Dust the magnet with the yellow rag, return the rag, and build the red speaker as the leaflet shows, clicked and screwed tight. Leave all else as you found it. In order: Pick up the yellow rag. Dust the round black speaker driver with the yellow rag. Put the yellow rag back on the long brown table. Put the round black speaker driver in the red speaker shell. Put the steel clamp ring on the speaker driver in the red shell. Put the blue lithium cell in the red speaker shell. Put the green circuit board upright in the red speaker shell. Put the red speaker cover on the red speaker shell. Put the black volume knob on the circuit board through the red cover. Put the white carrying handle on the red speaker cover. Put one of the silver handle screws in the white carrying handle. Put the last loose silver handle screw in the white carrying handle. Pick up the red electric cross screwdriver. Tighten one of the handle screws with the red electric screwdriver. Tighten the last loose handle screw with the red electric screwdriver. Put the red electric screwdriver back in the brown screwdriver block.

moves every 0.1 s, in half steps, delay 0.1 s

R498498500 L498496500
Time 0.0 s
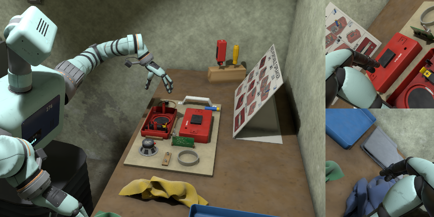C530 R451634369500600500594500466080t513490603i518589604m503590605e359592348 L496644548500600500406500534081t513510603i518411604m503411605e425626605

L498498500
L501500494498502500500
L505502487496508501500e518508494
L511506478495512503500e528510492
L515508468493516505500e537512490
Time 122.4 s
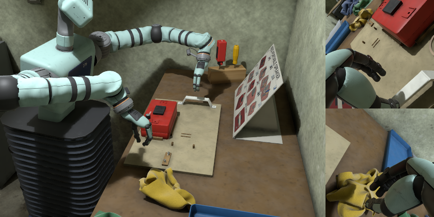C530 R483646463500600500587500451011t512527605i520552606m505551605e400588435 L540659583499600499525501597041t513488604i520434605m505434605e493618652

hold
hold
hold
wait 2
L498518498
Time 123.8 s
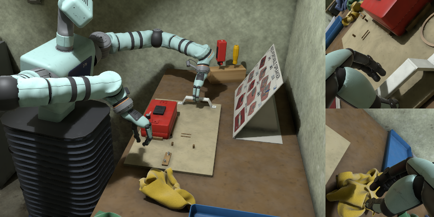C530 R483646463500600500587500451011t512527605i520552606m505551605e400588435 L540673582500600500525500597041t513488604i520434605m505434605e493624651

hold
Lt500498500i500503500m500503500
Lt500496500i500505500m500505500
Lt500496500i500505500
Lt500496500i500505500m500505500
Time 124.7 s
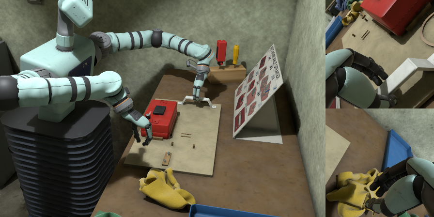C530 R483646463500600500587500451011t512527605i520552606m505551605e400588435 L540673582500600500525500597024t513481604i520444605m505444605e493624651

Lt500496500i500505500m500505500
Lt499500500i500506500m500505500
Lt500496499i500502499m500501499
Lt501488497i500504498m500503498
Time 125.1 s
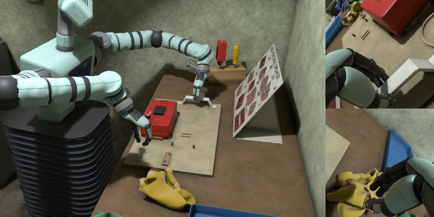C530 R483646463500600500587500451011t512527605i520552606m505551605e400588435 L540673582500600500525500597019t513480605i520449606m505448606e493624651

Lt502481495i499505497m500505497
Li499507497
Li499509497m499508497
hold
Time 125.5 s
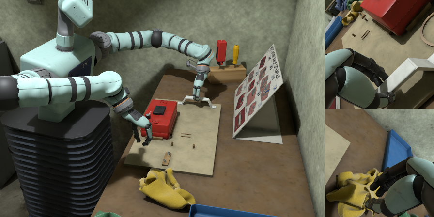C530 R483646463500600500587500451011t512527605i520552606m505551605e400588435 L540673582500600500525500597017t513477604i520447605m506447605e493624651

Lt501484495
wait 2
L498472500
L498448500500496500500
L496438501500488500500
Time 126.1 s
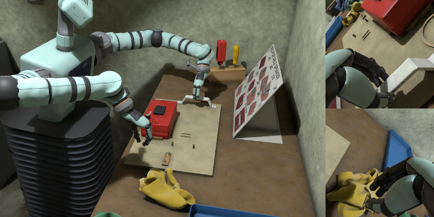C530 R483646463500600500587500451011t512527605i520552606m505551605e400588435 L540671582500600500525500597017t513477604i521448605m505447605e493623651

L496434501500478500500
L498434500500470500500
L496438499500466500500
L491446494500464500500
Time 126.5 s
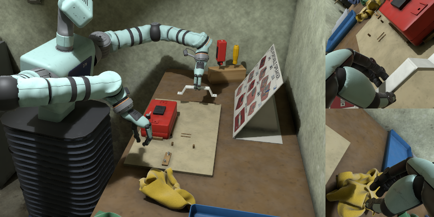C530 R483646463500600500587500451011t512527605i520552606m505551605e400588435 L540657582500600500510500600017t513477604i521448605m505447605e491616655

L485456486500466500500
L474470478500466500500
L464484470500464500500
L459492464498466500500
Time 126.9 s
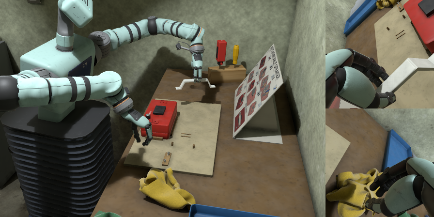C530 R483646463500600500587500451011t512527605i520552606m505551605e400588435 L537649579500600500482500598017t513477604i521448605m505447605e488609658

L457496460498466502500
L455498460500464502500e502478492
L455498460500464500500
L455496460500466500500
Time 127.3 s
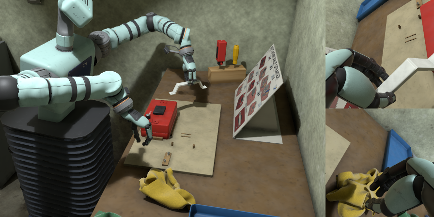C530 R483646463500600500587500451011t512527605i520552606m505551605e400588435 L528648571500600500456500590017t513477604i521448605m505447605e487604658

L457496462498466500500
L457496462498464500500
L457498462500464500500
L455498462500464500500
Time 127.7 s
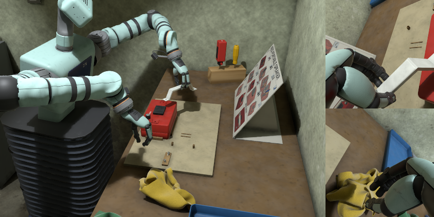C530 R483646463500600500587500451011t512527605i520552606m505551605e400588435 L519648562500600500434501575017t513477604i521448605m505447605e490601653

L455498462500464502500
L455498462500466502500
L455498460500466500500
L455496460500464500500
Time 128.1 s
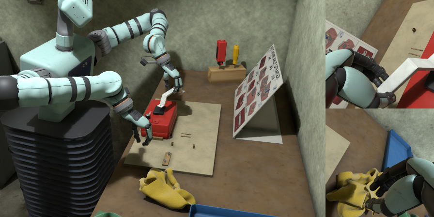C530 R483646463500600500587500451011t512527605i520552606m505551605e400588435 L509648553500600500416500555017t513477604i521448605m505447605e495596641

L457494462500464500500
L459496464500466500500t502484495i498509497
L464500468500472500500
L476512480500482500500
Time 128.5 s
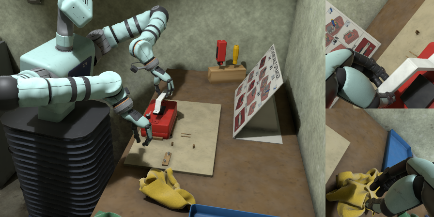C530 R483646463500600500587500451011t512527605i520552606m505551605e400588435 L500648544500600500405500530017t513477604i521448605m505447605e496589623

L489522496500492500500
L496516501
hold
hold
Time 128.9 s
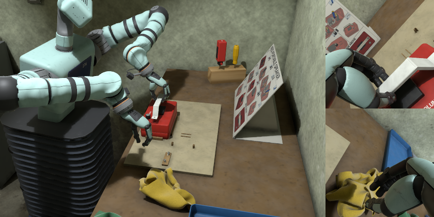C530 R483646462500600500587500451011t512527605i520552606m505551605e400588435 L497652541500600500403500522017t514477604i520448605m505448605e496588615

hold
hold
hold
L499498504500498500500
L501496504
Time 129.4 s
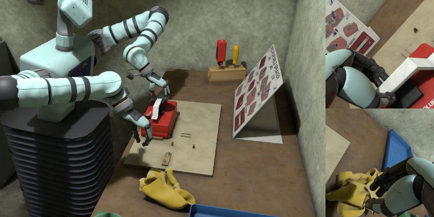C530 R483646462500600500587500451011t512527605i520552606m505551605e400588435 L497652541500600500402500522017t514477604i520448605m505448605e496588615

L499496504
hold
hold
hold
L497498503500500492500
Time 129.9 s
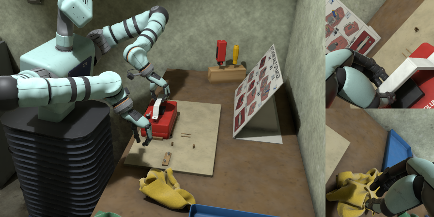C530 R483646463500600500587500451011t512527605i520552606m505551605e400588435 L497652542500600500402500522017t514477604i520448605m505448605e496587615

L495500505499500484500
L491502504498500479500
L489504504499500477500
L491502504500500482500
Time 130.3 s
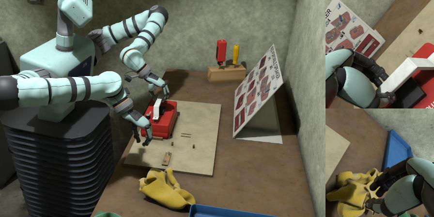C530 R483646463500600500587500451011t512527605i520552606m505551605e400588435 L497653542511599500403510521017t514477604i520448605m505448605e496586613

L493500503501500486500
L497504503
L497508503500500498500
L498504500
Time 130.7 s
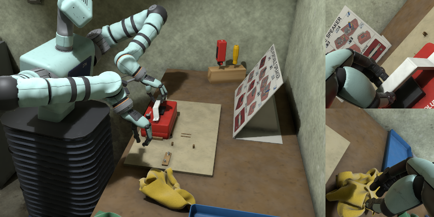C530 R483646462500600500587500451011t512527605i520552606m505551605e400588435 L496654542521598500405521522017t514477604i520448605m505448605e495585608

L497500495
L494500499496500499500
L495502505494500501500
L494500507
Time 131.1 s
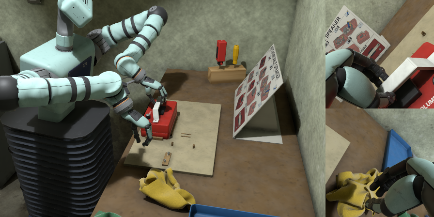C530 R483646462500600500587500451011t512527605i520552606m505551605e400588435 L496655541522598499405521521017t514477604i520448605m505448605e495585607

L493498505499500504500
L497498503500500510500
L503498503503500515500
L508498502504500519500
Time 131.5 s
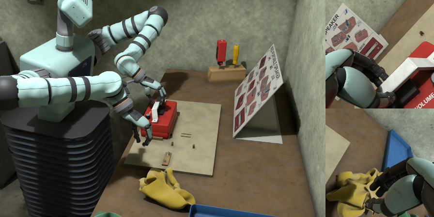C530 R483646462500600500587500451011t512527605i520552606m505551605e400588435 L495656542518598498404518521017t514477604i520448605m505448605e495586609

L510500500504500521500
L508500500502500517500
L504500501501500513500
L502500502501500506500
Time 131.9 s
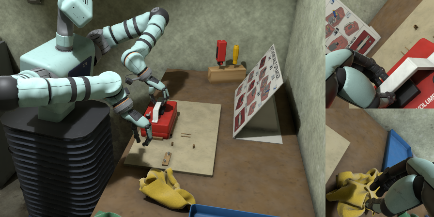C530 R483646463500600500587500451011t512527605i520552606m505551605e400588435 L497656542504600501402503521017t514477604i520448605m505448605e497589613

L500498502
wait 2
Rt500499500i500502500
Rt500491502i499511502m499494495
Rt500478502i498524502m499485479
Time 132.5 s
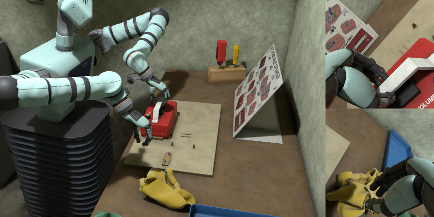C530 R483646463500600500587500451012t512527605i520552606m505551605e400588435 L497656542501600501402500522017t514477604i520448605m505448605e497589614

Rt500469499i495530499m500487467
Rt501472497i496525496m501494470
Ri495514496m501500480
Rm500500490
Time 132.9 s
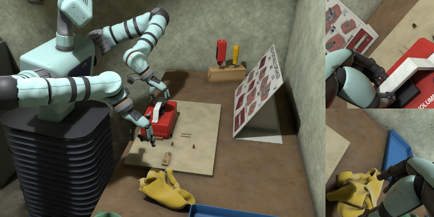C530 R483646463500600500587500451049t512498605i516583606m505537573e400588435 L497656542501600501402501522017t514477604i520448605m505448605e497589614

hold
hold
R512514513503494495500t500507500i500495501m500500499 Lt500492498i499505499m500504498
R525534526506488489500t500511497i500490498 L499494504t500499500i500501500m500501500
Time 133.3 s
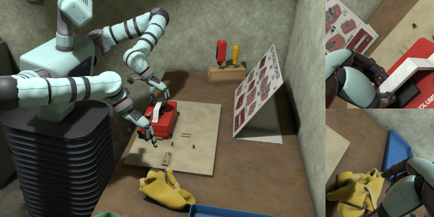C530 R483646463500600500587500451059t513490604i513589604m505537563e400588435 L497656542501600501402501522017t514477604i520448605m505448605e497589614

R536550534509482486500t500514490i500489494 L503472507t500501500i500499500m500499500
R543560540512478482500t500513487i500488487 L509450514t500501500i500498500m500498500
R542562542512476482500t500511490i500489489 L530456543500498500500t500501500i500498500m500498500
R541560539512478482500t500511495i500490494 L552472571500494500500t500502500i500497500m500497500
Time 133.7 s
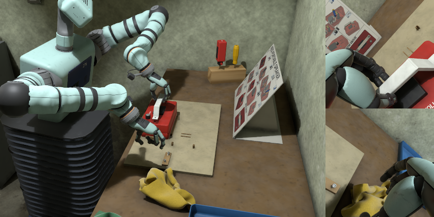C530 R491657469509599507592494462036t514506596i513574598m505537563e407592435 L498651543501600501402501521021t513480605i520446605m505446605e496586617

R532556531509484486500t501510498i501490498 L563482585500494500500t500505500i500494500m500493500
R522550523504490491500t501510499i501489499 L567484586500494500500t500503500i500494500m500494500
R513540515t500500499i500499499 L567486586500494500500
R507530508t499501499i500498499m500500498 L567488586500494500500
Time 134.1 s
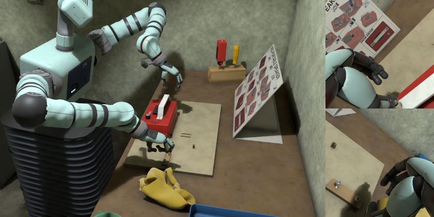C530 R499670476517597514596487474016t514519591i514560592m505537563e415600435 L512647560500600501402500518030t513483605i520441605m505440605e493588638

R502516502t499498500i500497500m501500500 L565486586498494500500t499500500
Rt500502500m500500501 L564486583498494500500
Rt501504500m500500501 L563486579500494498500
Rt501504500 L558488574500494498500
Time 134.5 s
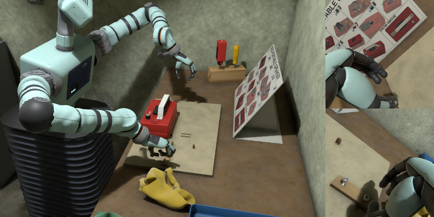C530 R500675477518597515596486474015t513519590i514557591m505537562e417603435 L527644579500600499401500513032t513483605i520439605m505439605e486593655

Rt500502499i500497499m500500499 L543490556
Rt500500501i500499500m500500499 L527492536500498500500
Rt501500500i500498500 L512494519
Rt501504499i501495499m500500498 L503496505500498498500
